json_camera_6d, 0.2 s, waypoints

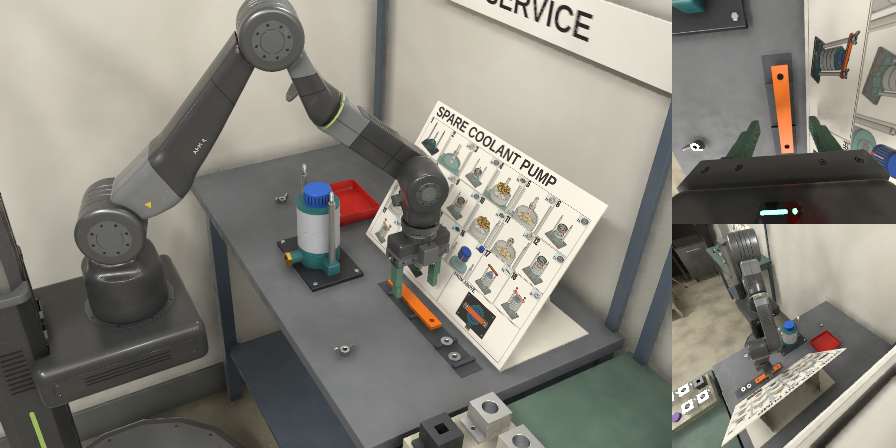R 153 117 1300, 0 83 55, 89 -25 38, 70. Base. Camera 873, 0 -83 -55
{"arm": {"position": [0.153, 0.117, 1.300], "rotation": [-0.454, -0.492, 0.743, 0.891, -0.249, 0.379], "gripper": 0.070}, "base": [0.000, 0.000, 0.000]}

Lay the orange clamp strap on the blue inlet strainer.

{"arm": {"position": [0.153, 0.119, 1.301], "rotation": [-0.454, -0.492, 0.743, 0.891, -0.249, 0.380], "gripper": 0.042}, "base": [0.000, 0.000, 0.000]}
